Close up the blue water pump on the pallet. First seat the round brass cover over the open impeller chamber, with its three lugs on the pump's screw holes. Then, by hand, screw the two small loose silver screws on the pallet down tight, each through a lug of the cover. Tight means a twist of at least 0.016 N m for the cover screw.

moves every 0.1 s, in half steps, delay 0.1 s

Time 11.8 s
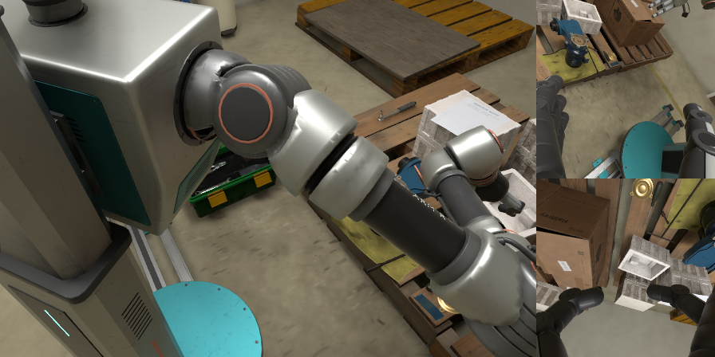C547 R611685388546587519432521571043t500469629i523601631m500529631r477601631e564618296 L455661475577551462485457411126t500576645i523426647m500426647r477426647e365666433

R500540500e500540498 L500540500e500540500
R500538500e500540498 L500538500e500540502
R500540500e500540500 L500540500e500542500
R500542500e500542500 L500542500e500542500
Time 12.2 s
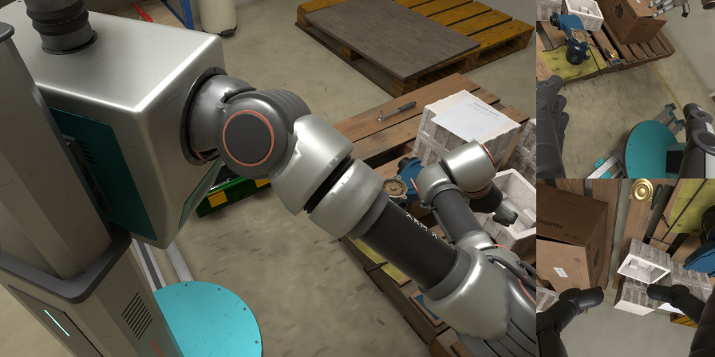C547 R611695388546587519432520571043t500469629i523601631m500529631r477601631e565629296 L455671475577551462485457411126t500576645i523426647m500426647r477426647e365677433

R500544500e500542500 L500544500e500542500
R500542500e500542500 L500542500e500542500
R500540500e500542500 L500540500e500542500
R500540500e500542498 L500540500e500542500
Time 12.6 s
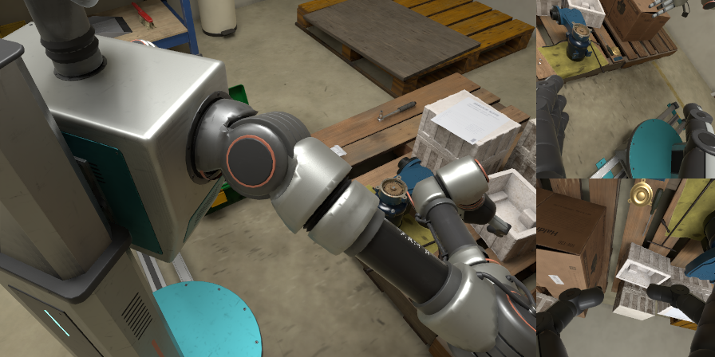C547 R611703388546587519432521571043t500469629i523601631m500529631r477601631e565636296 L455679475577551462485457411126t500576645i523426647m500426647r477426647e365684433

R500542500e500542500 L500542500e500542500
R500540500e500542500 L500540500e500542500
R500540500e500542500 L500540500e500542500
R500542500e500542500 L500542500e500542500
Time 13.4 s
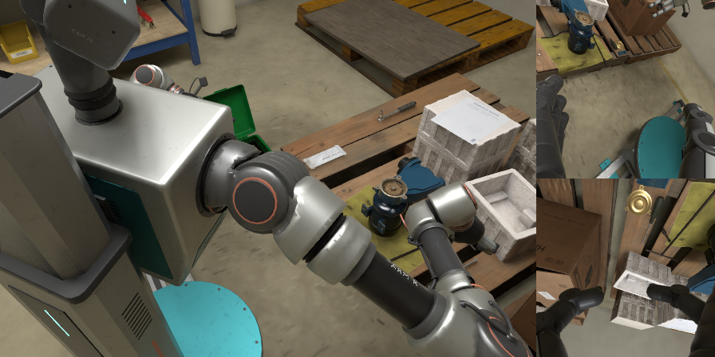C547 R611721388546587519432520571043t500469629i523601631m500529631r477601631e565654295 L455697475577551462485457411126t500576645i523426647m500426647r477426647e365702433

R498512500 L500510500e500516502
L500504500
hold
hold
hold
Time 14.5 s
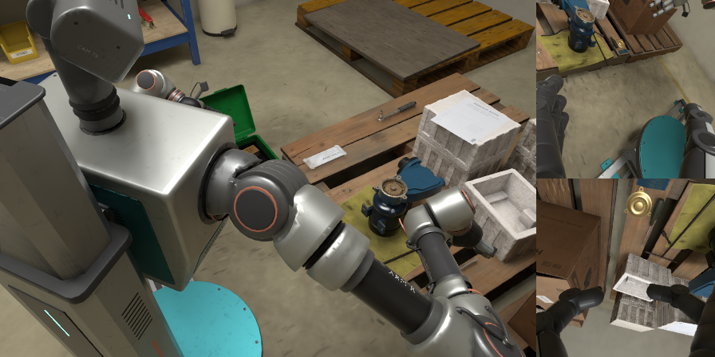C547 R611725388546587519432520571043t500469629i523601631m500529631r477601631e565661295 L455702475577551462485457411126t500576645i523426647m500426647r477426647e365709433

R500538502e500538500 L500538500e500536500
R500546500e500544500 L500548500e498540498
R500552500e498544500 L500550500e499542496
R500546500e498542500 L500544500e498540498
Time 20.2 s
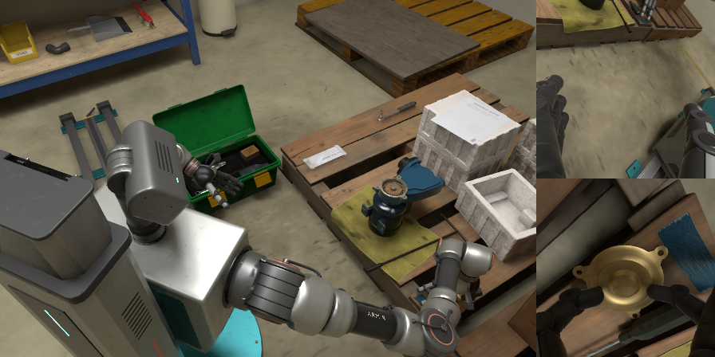C547 R630815399500600500400500505043t500469629i523601631m500529631r477601631e575736337 L455769475577551462485457411126t500576645i523426647m500426647r477426647e366776433

hold
hold
R500504500t500504500m500498501
Rt500506500m500496501
Ri500502498
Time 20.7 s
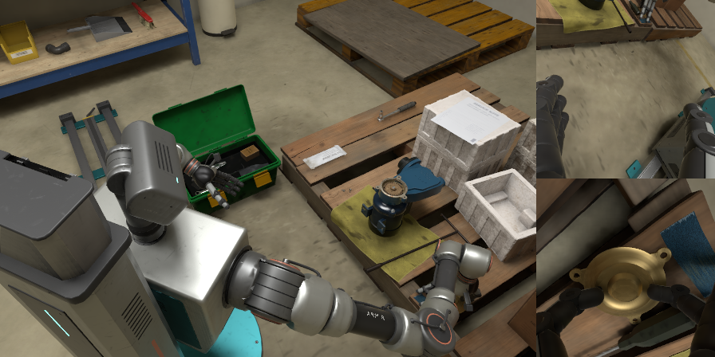C547 R630816399501600500400501505042t500470629i523601631m500529630r477601631e574737338 L455769475577551462485457411126t500576645i523426647m500426647r477426647e366776433

Rt500504500m500496501
Rm500496501
Rt500502500m500496501
Rt500502500m500496501
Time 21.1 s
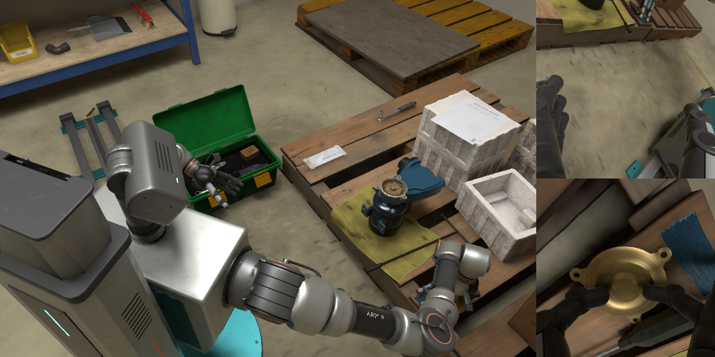C547 R630816399501600500400501505032t500475629i523600631m500524630r477601631e574737338 L455769475577551462485457411126t500576645i523426647m500426647r477426647e366776433

Rt500503500m500496501
Rt500503500m500496500
Rt500504500m500496500
Rm500501500
Rt500501499i500502498m500495499r500501499
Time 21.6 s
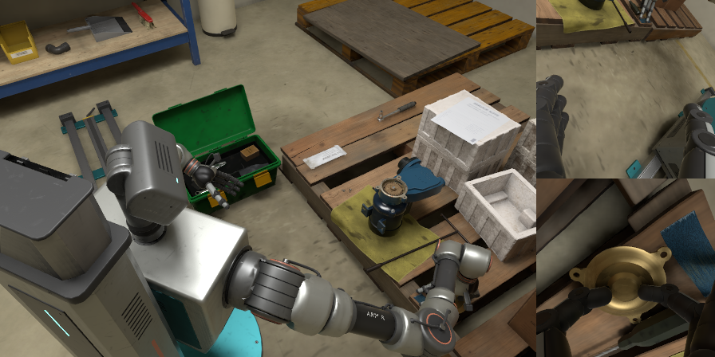C547 R631816399501600500400501505025t500478629i523600631m500520630r477601631e574737338 L455769475577551462485457411126t500576645i523426647m500426647r477426647e366776433

R500502498t500501499i500499500m500495498r500499500
R501498496t500502499i500499501m500494498r500498501
R503496494i500499500r500499501
R503494494t500504498i500500499m500494498r500501499
R503486494t500505498i500499501m500493498r500501499
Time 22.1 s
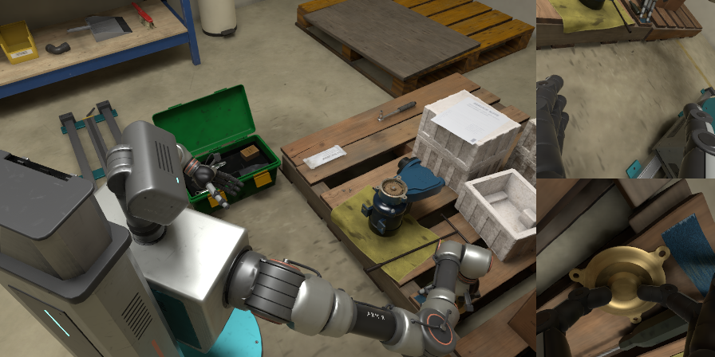C547 R631816399501600500400501505024t500477629i523597634m500519630r477596635e574737337 L455769475577551462485457411126t500576645i523426647m500426647r477426647e366776433

R501478496i500494504m500492497r500499501
R500472500t500506497m500491496r500496503
R502470500t500507497m500490495
R500478500i500495503m500489495
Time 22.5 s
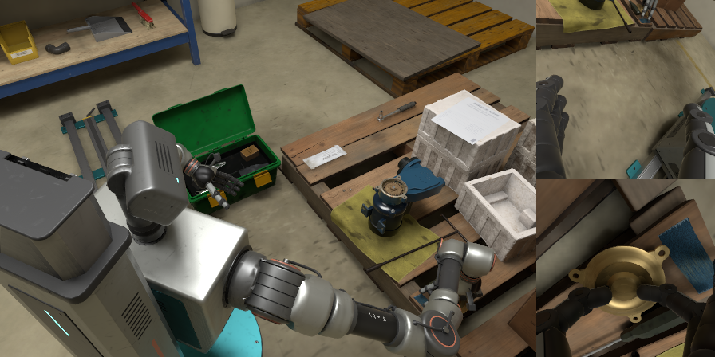C547 R631811398501600500400501505024t500477629i523591638m500519631r477595636e576734334 L455769475577551462485457411126t500576645i523426647m500426647r477426647e366776433

R500492500t500508496i500495503m500488494r500497502
Rt500509496i500495503m500487494r500496503
Ri500495503m500486493r500495503
R500494500t500510495i500495503
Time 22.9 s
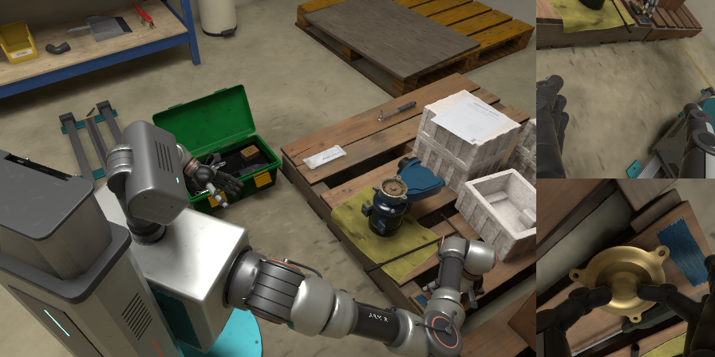C547 R631810398501600500400501505024t500477630i523587640m500519631r477591638e576733334 L455769475577551462485457411126t500576645i523426647m500426647r477426647e366776433

R500472500i500495503m500485492
R500446502i500495502m500484492r500496502
R495422509500502502500i500496502r500494503
R492410517500506502500
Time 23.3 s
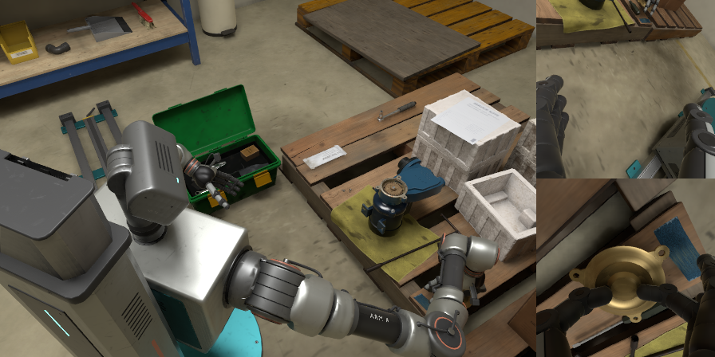C547 R631804398501600500400501505024t500477630i523581644m500519631r477587641e577731332 L455769475577551462485457411126t500576645i523426647m500426647r477426647e366776433

R489402523500510500500r500495503
R486402526500514502500r500495502
R484400530500518502500
R483402534500520502500
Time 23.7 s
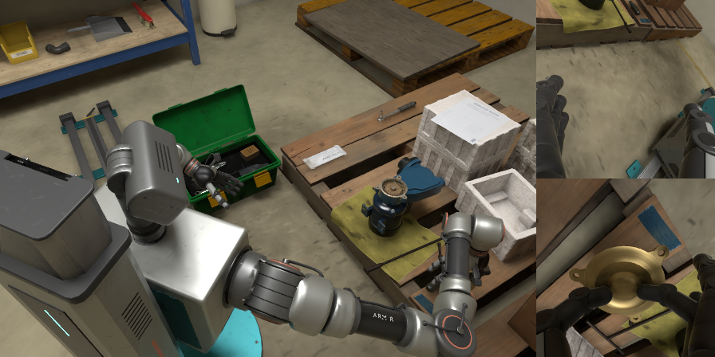C547 R629783403501600500401501512024t500477630i523579645m500518631r477580644e580724332 L455769475577551462485457411126t500576645i523426647m500426647r477426647e366776433

R480408544500520502500
R472416553500520502500
R466428566500522500500e507486553
R461442577500522500500e510470558
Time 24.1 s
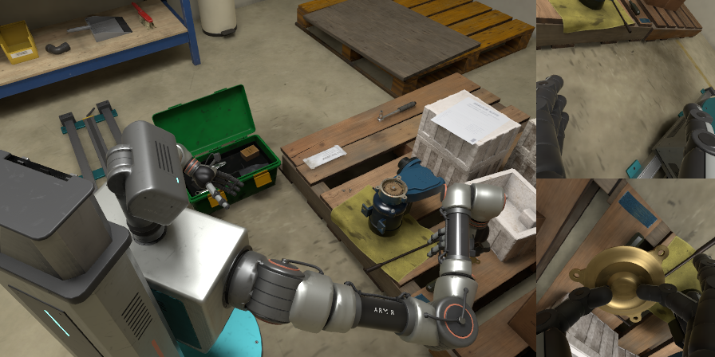C547 R624763412500600500404500527024t500477630i523578645m500518631r477578645e581721339 L455769475577551462485457411126t500576645i523426647m500426647r477426647e366776433

R458462585500522502500e507470566
R455476589500524502500e498482568
R453488592500522500500e494490574
R453494592502522500500e489496579
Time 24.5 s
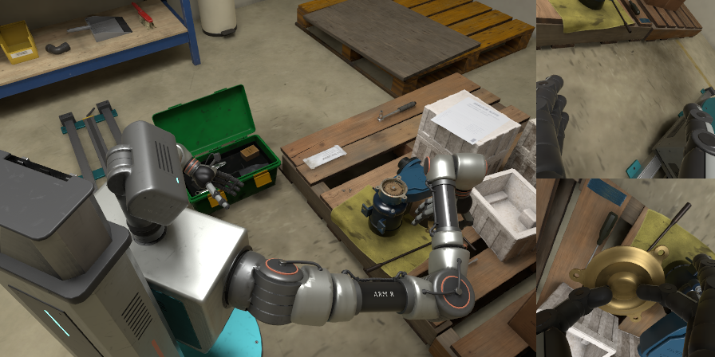C547 R613754433500600500411500546024t500477630i523578645m500518631r477578645e582715357 L455769475577551462485457411126t500576645i523426647m500426647r477426647e366776433

R455498593502522500500e485492577
R455500593500520500500e479492580
R453502592500518498500e472498583
R453504592502516498500
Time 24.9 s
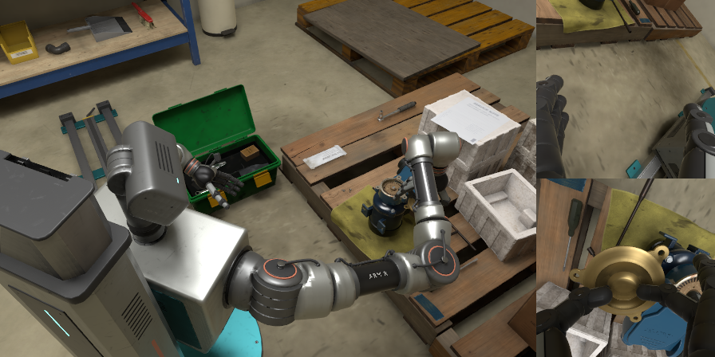C547 R605753450500600500419500558024t500477630i523578645m500518631r477578645e579714371 L455769475577551462485457411126t500576645i523426647m500426647r477426647e366776433

R455506587502514500500
R459508579500510500500
R467506564
R475504547502502498500
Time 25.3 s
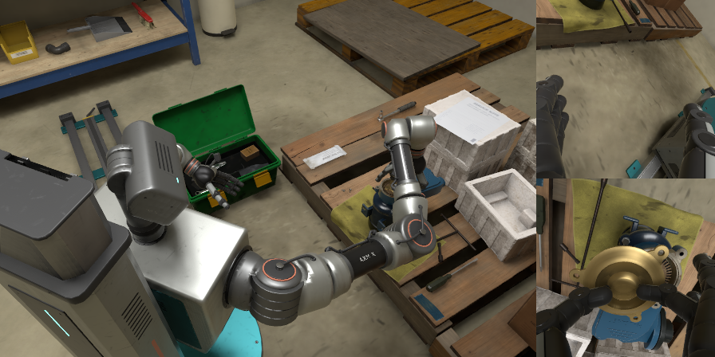C547 R595755469500600500425500566024t500477630i523578645m500518631r477578645e571714389 L455769475577551462485457411126t500576645i523426647m500426647r477426647e366776433

R488502527
hold
hold
hold
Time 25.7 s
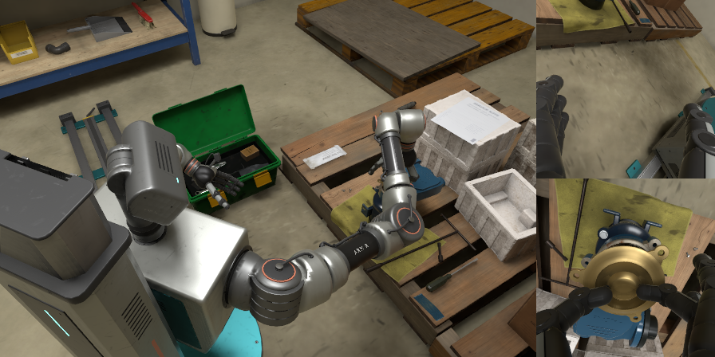C547 R592755476500600501426500567024t500477630i523578645m500518631r477578645e567713395 L455769475577551462485457411126t500576645i523426647m500426647r477426647e366776433

R500514500500502500500
R498528500
R498532500498502500500
R500526500
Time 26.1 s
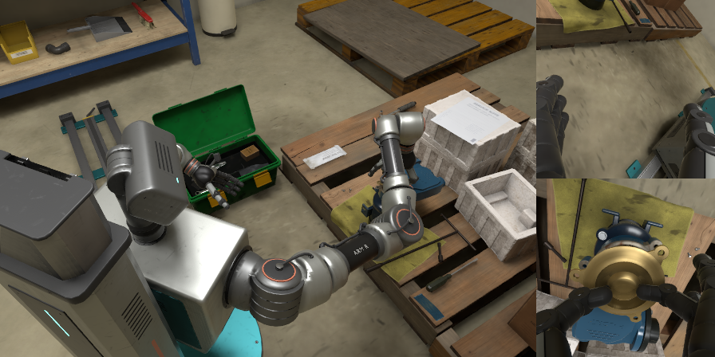C547 R591759476500600500427500568024t500477630i523578645m500518631r477578645e567715395 L455769475577551462485457411126t500576645i523426647m500426647r477426647e366776433

R500518502
R500514502
hold
hold
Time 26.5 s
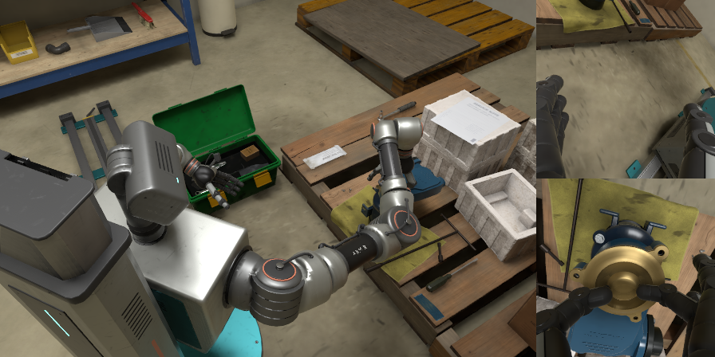C547 R591763476500600500427500568024t500477630i523578645m500518631r477578645e566717395 L455769475577551462485457411126t500576645i523426647m500426647r477426647e366776433

hold
Rt500505497m500492496
R500500498t500501500m500499500
Rt500499500m500501500
Rt500498500m500502500
Rt500497500m500503500
Rt500496500m500503500
Rt500496500i500510495m500505500r500510495
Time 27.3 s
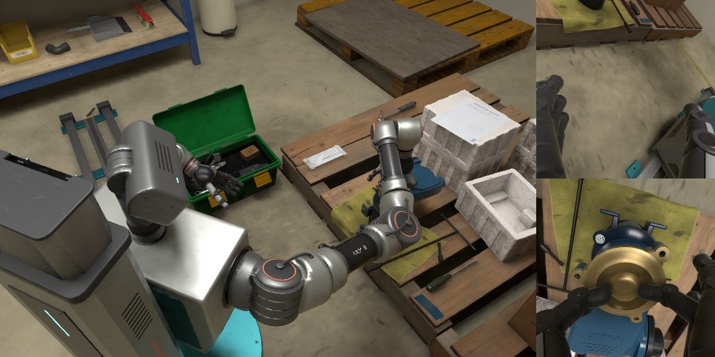C547 R591763476500600500427500568027t500476630i523578645m500520631r477578645e566717395 L455769475577551462485457411126t500576645i523426647m500426647r477426647e366776433

Rt500498500i500514492r500514492
R500498500i500514492r500514492
R500494500i500513491m500501499r500512492
R500488500i500510492r500509493
